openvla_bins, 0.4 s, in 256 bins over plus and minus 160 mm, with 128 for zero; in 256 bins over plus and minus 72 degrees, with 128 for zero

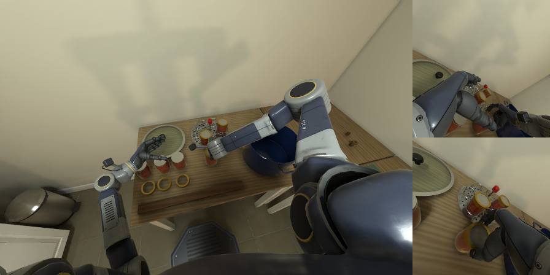R 30 78 746, -1 62 78, 1 -78 62, 63, tips 15 7 125, 24 85 125, 6 85 125, -10 43 56, -22 42 51. L -190 43 608, 96 -17 22, 26 76 -59, 96, tips 15 12 123, 21 -105 124, 4 -106 125, -13 -107 121, -28 -103 103. Base. Camera 742, 0 -61 -79

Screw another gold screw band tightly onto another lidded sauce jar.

129 128 128 128 181 196 128 128 128 128 128 128 128 128 128 128 128 128 128 128 128 128 128 128 128 128 128 128 255 128 128 128 128 128 128 128 128 128 128 128 128 128 128 128 128 128 128
